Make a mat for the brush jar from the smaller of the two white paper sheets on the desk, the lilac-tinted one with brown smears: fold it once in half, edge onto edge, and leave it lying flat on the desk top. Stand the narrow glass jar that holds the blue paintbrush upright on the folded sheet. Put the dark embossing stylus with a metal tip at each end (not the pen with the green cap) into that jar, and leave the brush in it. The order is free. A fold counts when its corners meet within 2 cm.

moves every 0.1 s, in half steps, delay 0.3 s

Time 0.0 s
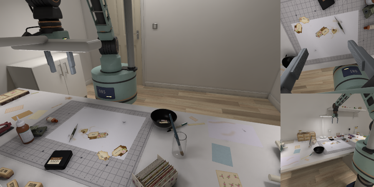C526 R429546377500600500405500532080e441455465

hold
R513502503
R531508507500500500496
R561516513
R589524518500500500497
R610530522
R620534523
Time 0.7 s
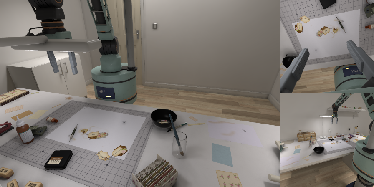C526 R432547377500600500405500532076e442455465

R624534525
R624534525500500500495
R626534525
R625534526500500500497
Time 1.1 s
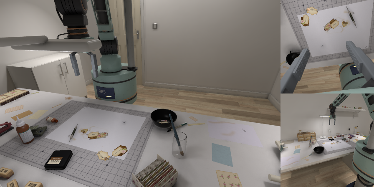C526 R451552381500600500405500532073e447454467

R625534524
R626536525500500500497
R626536525
R626536525
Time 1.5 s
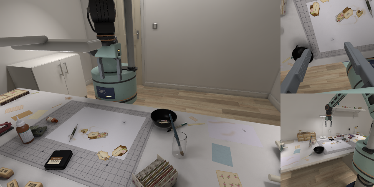C526 R470558384500600500405500532065e455454467

R624534525
R625534524498500499495
R625534524
R625534526500500500497
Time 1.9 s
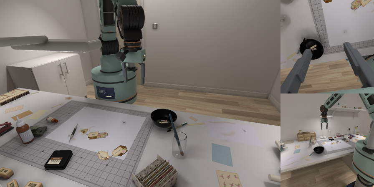C526 R495565389499600500405499533062e463457465

R624536525
R626536525501500498497
R625536524
R626536525
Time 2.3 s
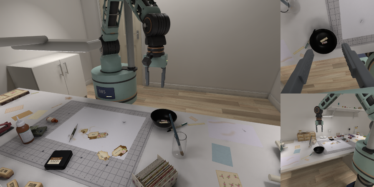C526 R516571393499600500405499533054e474461463

R624538525
R624540525498502499497
R622546524
R619550524
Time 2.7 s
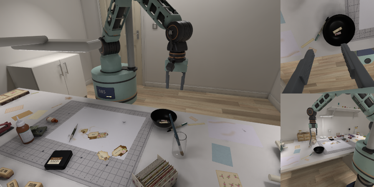C526 R536577397500600501405500533051e485468460

R618556523
R615560523
R612562524
R608562523
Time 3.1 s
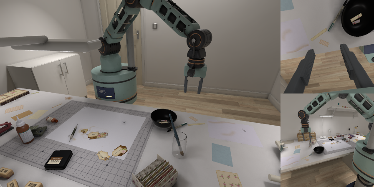C526 R557584401500600500406500534048e498479459

R590552519
R570540512
R542524508
R520512504
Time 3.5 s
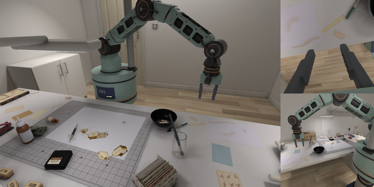C526 R579596405500600500406500533048e511493458

hold
hold
hold
hold
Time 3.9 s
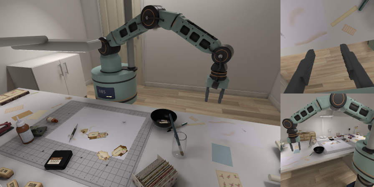C526 R586601406500600500406500533048e517502458

hold
R500498500
R500496500
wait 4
R499504502
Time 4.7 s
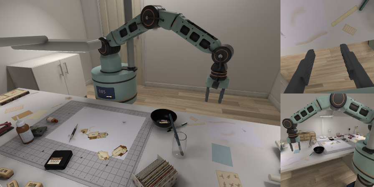C526 R587601406500600500406500533048e517502458

R499518502e502520501
R499538502e502540501
R500556500e502558501
R500562500e501562498
R500560500e501560498
R500554500e500556500
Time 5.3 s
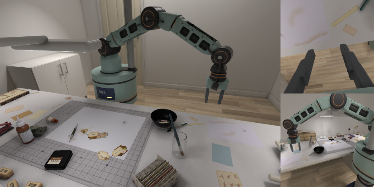C526 R586602406500600500406500533048e518505458

R500542500e499546502
hold
hold
hold
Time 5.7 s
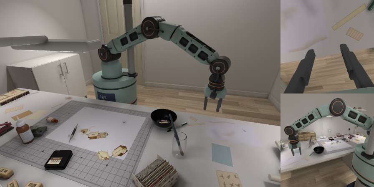C526 R586614406500600500406500533048e518515458

hold
hold
hold
R503510484
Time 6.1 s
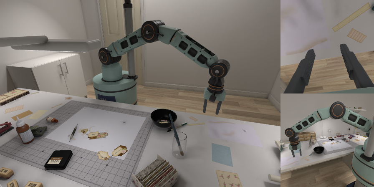C526 R587617406500600500406500533048e517519458

R506522467500498500500
R510542444
R512552435502498501500
R510556444
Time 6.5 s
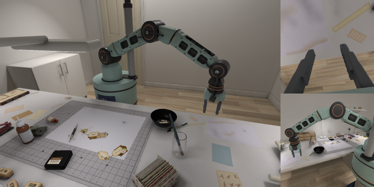C526 R587617406500600500406500533048e518519458

R507548459
R504530483
hold
R501504498
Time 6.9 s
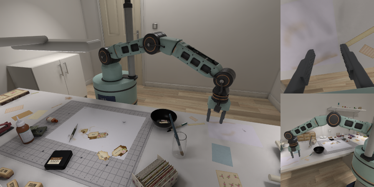C526 R588624397500600500405500533048e520535452

hold
hold
hold
R500506500497500500500
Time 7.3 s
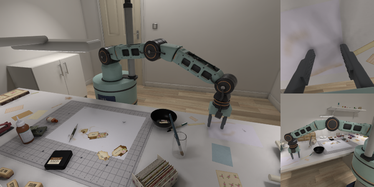C526 R589629393500600501405499532048e520541451

R502516501
R502522501
R502524501
R499522502
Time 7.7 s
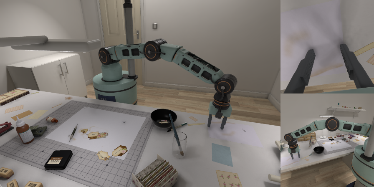C526 R589630393500600500405500532048e520541451

hold
R499518502
R499518502500500500490
R499516502500500500490
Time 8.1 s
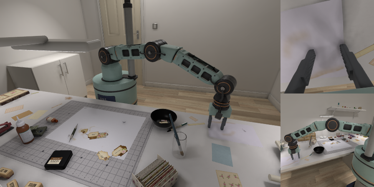C526 R589631393500600499405500532047e521542451

R499516502500500500490
hold
hold
R499512502
R499514502
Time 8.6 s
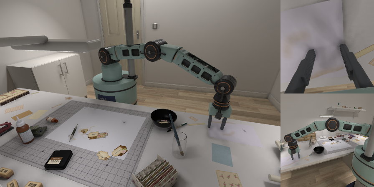C526 R589631393500600499405500532047e521542451

hold
R499516502
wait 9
R499518502
hold
R499516502
hold
hold
hold
hold
hold
hold
R500518500
hold
R499516502
hold
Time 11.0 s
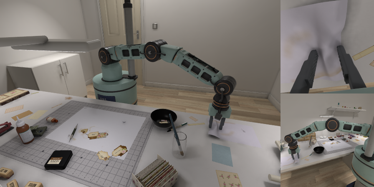C526 R589632393500600499405500532036e521542451

hold
hold
hold
hold
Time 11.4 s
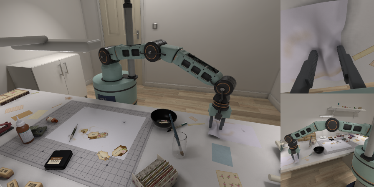C526 R589632393500600499405500532036e521542451

hold
R499518502
hold
R499516502
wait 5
R499518502
hold
R499516502
hold
hold
hold
R499518502500500500494
hold
R499520502500500500490
R500518500500500500490
R500518500500500500490
R500518500
R499516502500500500492
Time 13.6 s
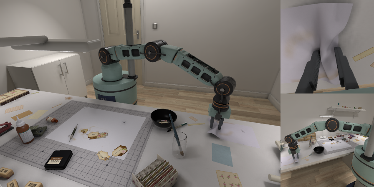C526 R589633393500600499405500532026e521542451

R499518502500500500493
R499516502
R500518500500500500495
R500520500
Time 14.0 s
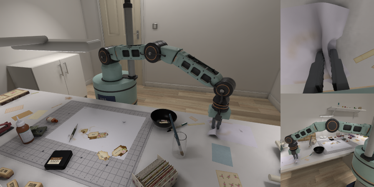C526 R589634393500600499405500532008e521544451

R499520502
hold
hold
R499518502502500501500
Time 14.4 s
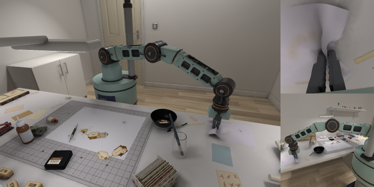C526 R589634393500600499405501532005e521544451

hold
hold
hold
hold
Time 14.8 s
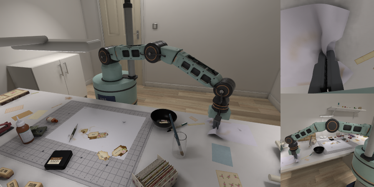C526 R589634393500600499405501532002e521544451

Re492508491
Re487508487
Re482512478
Re481512479
Re479516475
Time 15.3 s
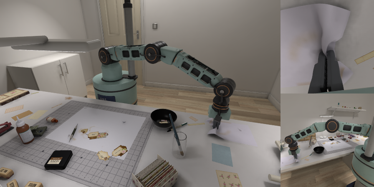C526 R589634393500600499405500532002e521544451

Re479516478
Re479518478
Re481520479
Re479522478
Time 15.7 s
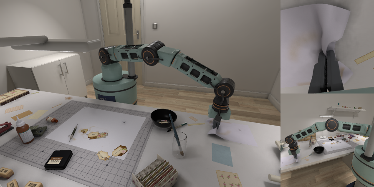C526 R589634393500600499405500532002e518545447

R499512502502498501500
R499490502502492501500e484502487
R500460503502484501500e487482494
R500418503500474500500
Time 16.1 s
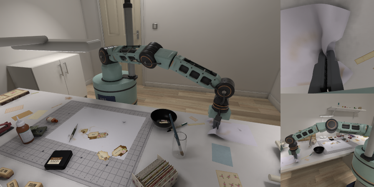C526 R589634393500600499405500532002e514547443

R500388503500468503500
R495386506501462508500
R488400511500460516500
R482420513498460522500
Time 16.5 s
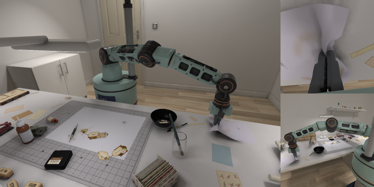C526 R589626393500600499403500522002e512545442

R477432512497460526500
R476446514496462527500
R474452513495462529500
R476456511493464531500
